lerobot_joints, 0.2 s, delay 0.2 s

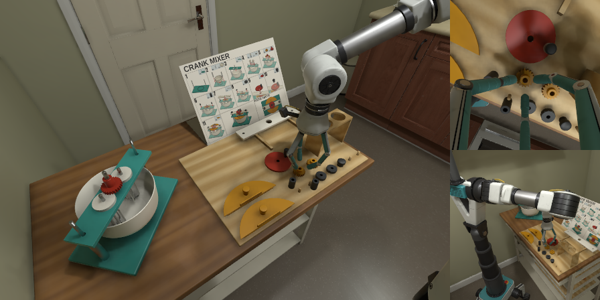R joints 65 98 -97 123 -106 62 -29, 252 -415 55, 0 0 -100, -54 -84 0, 33, tips 0 -23 199, 19 12 200, -20 11 200. Torso joints 490. Base. Camera 216 132 616, 35 -62 -70, -89 -45 -5
{"j1.pos": 64.7, "j2.pos": 98.1, "j3.pos": -97.0, "j4.pos": 122.9, "j5.pos": -106.0, "j6.pos": 61.5, "j7.pos": -28.9, "grip.pos": 19, "thumb_x.pos": 0.0, "thumb_y.pos": -22.5, "thumb_z.pos": 199.3, "index_x.pos": 19.5, "index_y.pos": 11.7, "index_z.pos": 199.8, "middle_x.pos": -19.8, "middle_y.pos": 11.4, "middle_z.pos": 200.0, "t1.pos": 490.1, "forward.pos": 0.0, "left.pos": 0.0, "turn_left.pos": 0.0}

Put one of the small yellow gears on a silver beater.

{"j1.pos": 64.0, "j2.pos": 97.0, "j3.pos": -97.6, "j4.pos": 122.0, "j5.pos": -106.8, "j6.pos": 60.4, "j7.pos": -28.3, "grip.pos": 19, "thumb_x.pos": 0.0, "thumb_y.pos": -22.3, "thumb_z.pos": 199.4, "index_x.pos": 19.7, "index_y.pos": 11.9, "index_z.pos": 199.8, "middle_x.pos": -20.1, "middle_y.pos": 11.5, "middle_z.pos": 200.0, "t1.pos": 490.1, "forward.pos": 0.2, "left.pos": -0.2, "turn_left.pos": 0.0}
